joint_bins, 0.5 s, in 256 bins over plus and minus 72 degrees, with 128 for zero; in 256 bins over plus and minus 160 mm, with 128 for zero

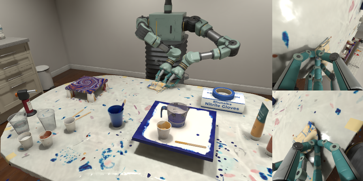R joints 91 -18 -125 98 -155 115 88, 450 55 771, 60 -35 -72, -78 -8 -62, 1, tips 0 -9 146, 5 5 147, -8 4 146. L joints 60 54 -88 122 -156 49 63, 486 134 772, 50 -50 -71, 83 4 56, 10, tips 0 2 145, 4 -11 145, -21 -12 147. Torso joints 291. Camera 1600 403 1336, -80 -37 -47, -39 92 -4

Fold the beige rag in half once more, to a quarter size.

128 128 128 128 128 128 128 48 128 128 128 128 128 128 128 128 128 126 130 129 131 126 129 129 49 128 128 128 128 128 128 128 128 128 128
